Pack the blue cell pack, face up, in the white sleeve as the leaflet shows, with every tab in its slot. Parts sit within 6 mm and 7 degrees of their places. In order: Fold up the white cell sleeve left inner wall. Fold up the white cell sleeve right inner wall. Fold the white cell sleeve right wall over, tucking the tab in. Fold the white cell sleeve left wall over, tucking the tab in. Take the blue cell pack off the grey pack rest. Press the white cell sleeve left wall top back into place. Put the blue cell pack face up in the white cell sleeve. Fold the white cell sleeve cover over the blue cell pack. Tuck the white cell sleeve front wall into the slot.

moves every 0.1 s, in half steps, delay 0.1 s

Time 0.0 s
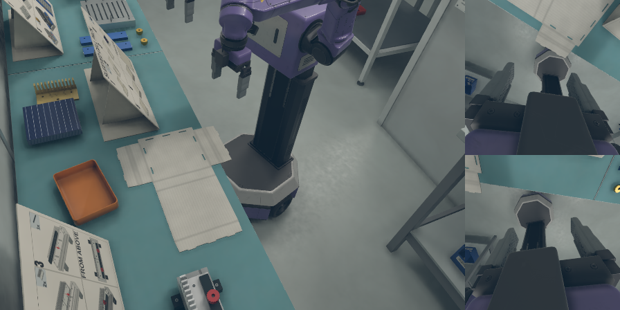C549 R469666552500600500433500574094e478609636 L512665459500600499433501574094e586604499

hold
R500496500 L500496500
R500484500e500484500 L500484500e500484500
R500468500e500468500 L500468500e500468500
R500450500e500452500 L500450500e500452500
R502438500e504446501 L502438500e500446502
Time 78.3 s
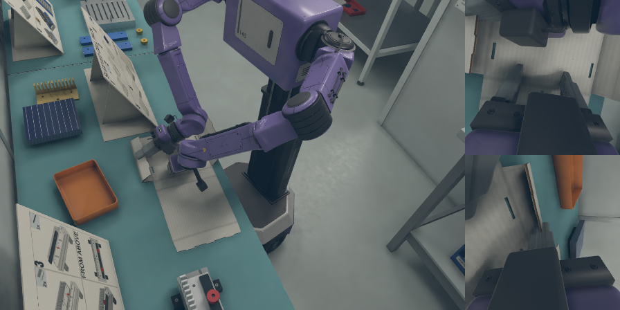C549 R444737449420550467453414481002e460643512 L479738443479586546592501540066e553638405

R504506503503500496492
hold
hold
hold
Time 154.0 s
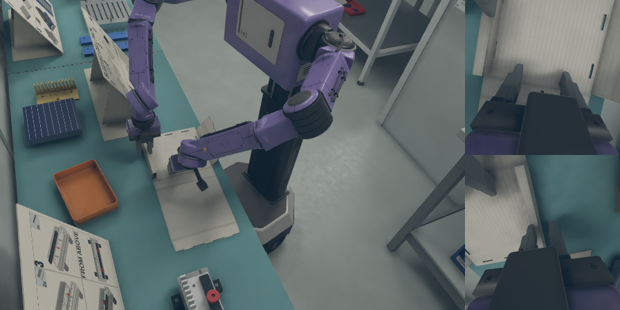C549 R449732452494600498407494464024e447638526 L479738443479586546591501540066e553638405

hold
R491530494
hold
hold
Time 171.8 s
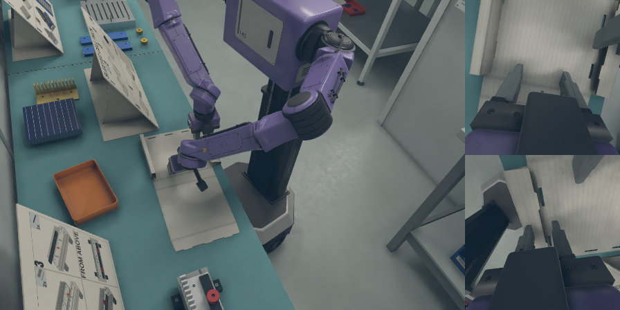C549 R496737469500600499406500465033e456625518 L479738443479586546591501540066e553638405

R502510500508500477500e470540521
R504510501512500470493e460552531
R506510501512500468500
R508506501511500474495
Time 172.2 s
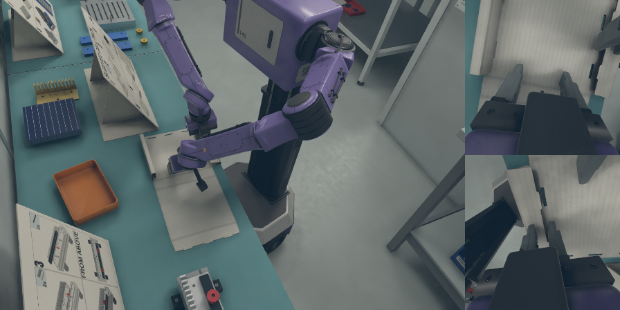C549 R497738470514599505408515465022e451632522 L479738443479586546591501540066e553638405

R508506501508500479500
R510506502504500487496
R510506502503500492493
R512504502
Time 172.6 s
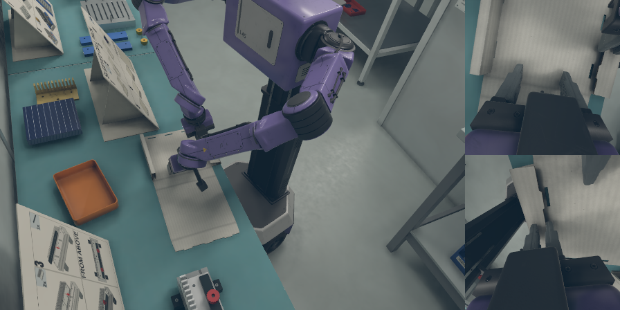C549 R497738470523597508409525466012e449636524 L479738443479586546591501540066e553638405

R513504504
R515504505
R513506504
R513508504
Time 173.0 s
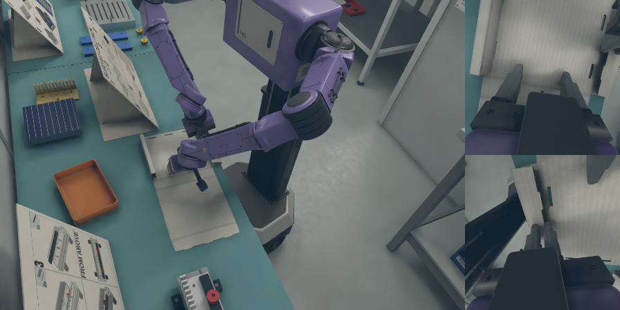C549 R499738471523597509409525466011e449636524 L479738443479586546591501540066e553638405

R511508504
hold
hold
hold
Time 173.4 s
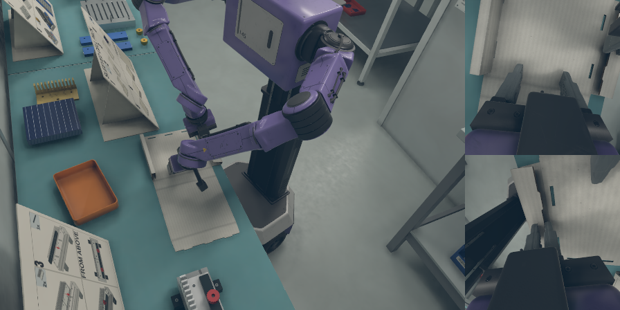C549 R499738471523597509409525466011e449636524 L479738443479586546591501540066e553638405

hold
hold
hold
R506506501500500500503
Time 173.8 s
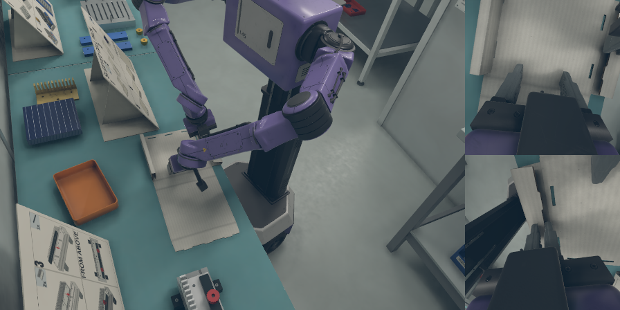C549 R499738471523597509409525466011e449636524 L479738443479586546591501540066e553638405

R502504500499500504500
R498504498497500506500
R494502497497500508504
R492502497496500509500
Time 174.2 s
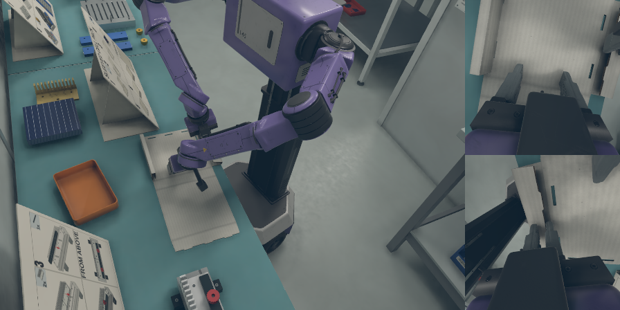C549 R499738471521598507409522466019e450634523 L479738443479586546591501540066e553638405

R491500496498500512505
R491500494495498515500
R491500494495500517506e519476483
R491498494492500521500e521470484
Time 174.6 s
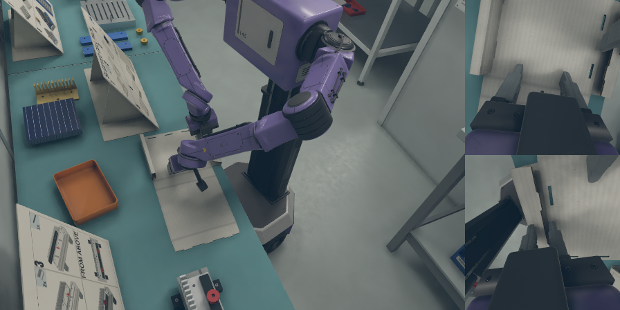C549 R498737471514599505408515465030e451632522 L479738443479586546591501540066e553638405

R491498494492500521505
R491494494492500521500
R494492497494500519504
R500490498495500517500
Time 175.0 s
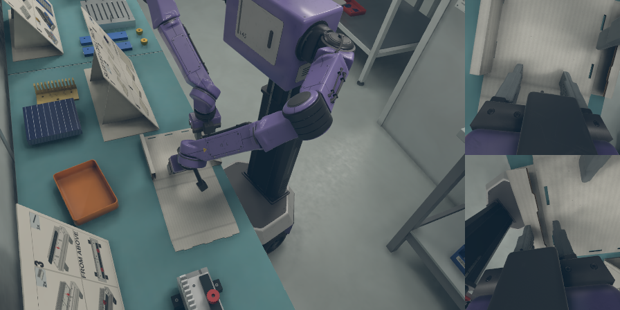C549 R497737470502600500406502465040e455626519 L479738443479586546591501540066e553638405

R506490501495500515503
R508492501495500515500
R509494504495500515504
R509496504495500515500
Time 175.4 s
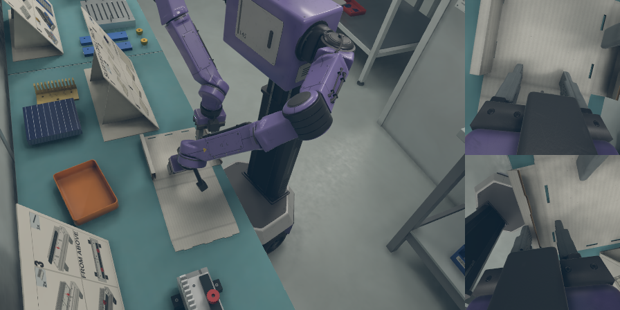C549 R499735471492600497407491465047e461621516 L479738443479586546591501540066e553638405

R510498502493500515504
R508502501493500515500e529490483
R508506501493500515504e523500484
R504508501495498515500e517508485
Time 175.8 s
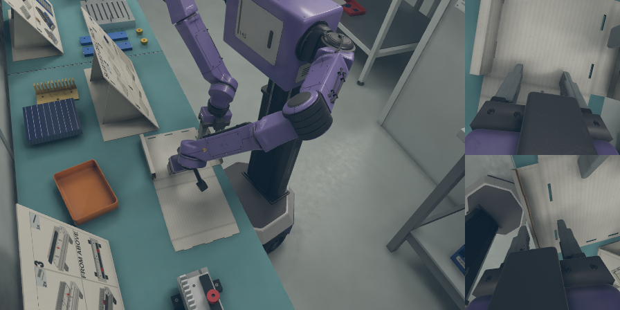C549 R500734471483598493408481466055e467617512 L479738443479586546591501540066e553638405

R502508500495498515503e517510485
R498508498495500515500e515512486
R496508497496500513503e512514488
R495508495496500511500e508516489
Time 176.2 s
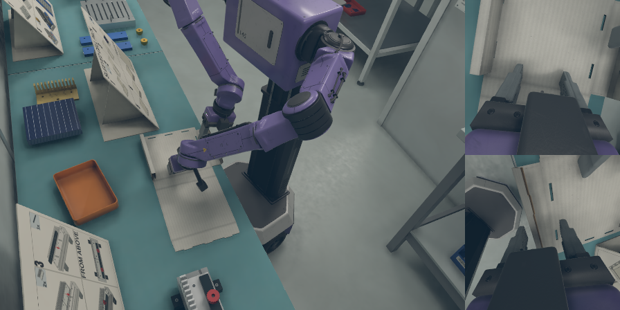C549 R501736472474596489410472466061e470619510 L479738443479586546591501540066e553638405

R495508495496500509500e503516492
R494508497496500509500e499520494
R494508497497500508500e499518496
Re498512498
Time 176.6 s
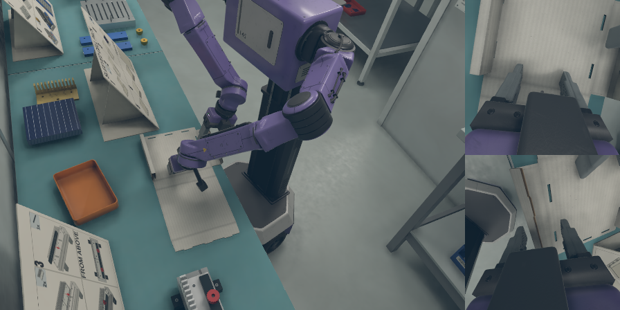C549 R501737471468594487412465467061e471621508 L479738443479586546591501540066e553638405

hold
hold
hold
R496504497500500502500e496508499
R494506497499500504500e496514497
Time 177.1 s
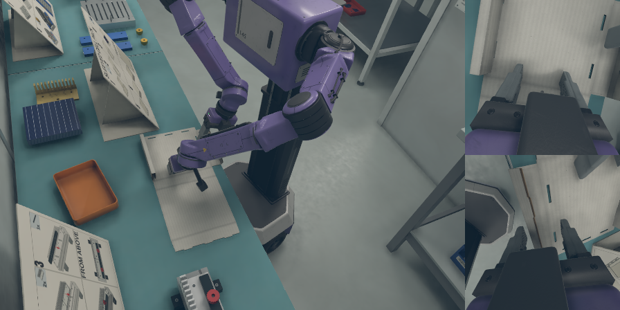C549 R500737471467593486413464467061e471623508 L479738443479586546591501540066e553638405

R494506497499500506500e496518497
R494506497499500508500e499518496
R494506497497500508500e496520497
R492506497497500508500e494520499
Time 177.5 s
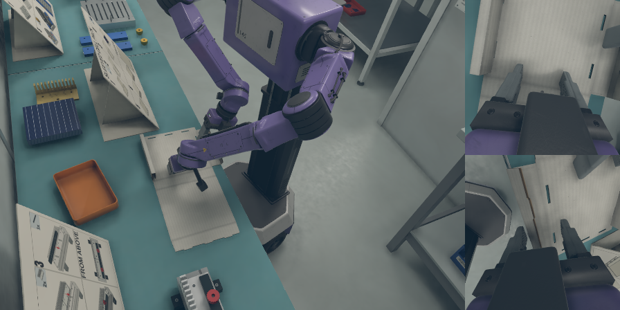C549 R500738471462591485415460467061e470626508 L479738443479586546591501540066e553638405

R491504494e489520502
R491504494e485518505
R491502494e480518509
R492502497500500498500e482518509
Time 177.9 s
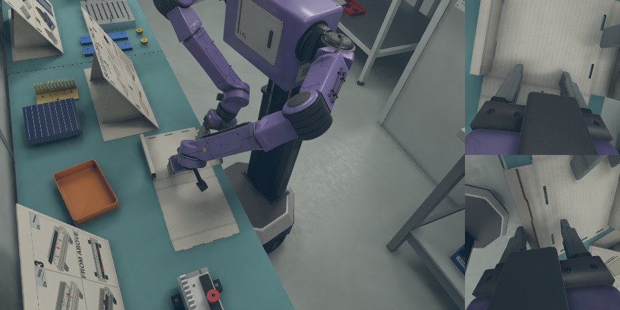C549 R498738471460590484415457468061e468628508 L479738443479586546591501540066e553638405

R492498497e482510511
R491496494503500496500
R489496494503500494500
R489496494503500492500
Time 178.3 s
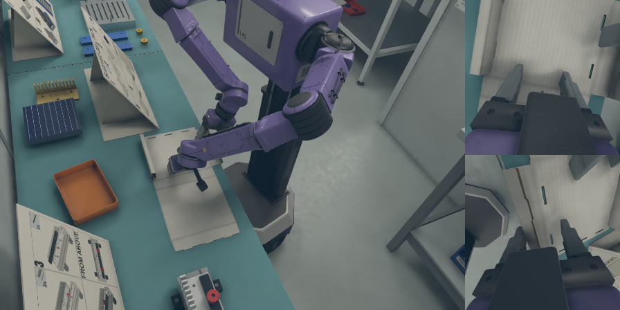C549 R498738470462592485415460467061e464631510 L479738443479586546591501540066e553638405

R489496494503500492500
R487494494503500492500
R485492493503500492500
R485492493501502492500
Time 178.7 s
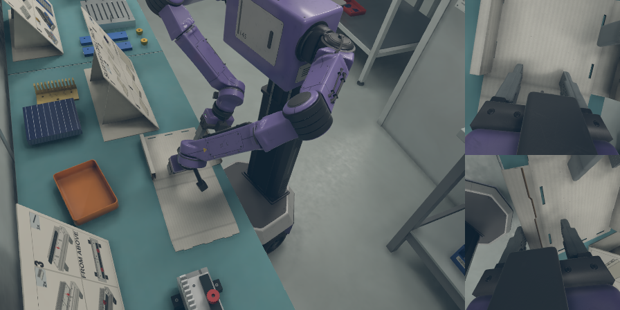C549 R497736470468594487412465466062e461630513 L479738443479586546591501540066e553638405

R483492493501502492500
R483494493503500492500
R481494493503500494500
R481496491503500494500
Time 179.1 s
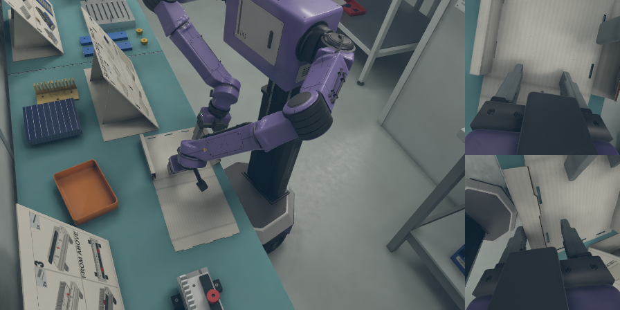C549 R496735470473596489411471466062e458630516 L479738443479586546591501540066e553638405

R481496491501500494500
R479496490501500494497
R479496490501500496500
R481498491500502498496
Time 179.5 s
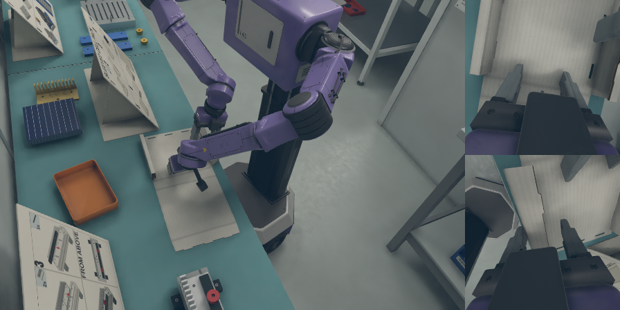C549 R495733469478597491409476465060e455630518 L479738443479586546591501541066e553638405

R481502491
R483504491
R481504491499500504500
R479504490499500504496
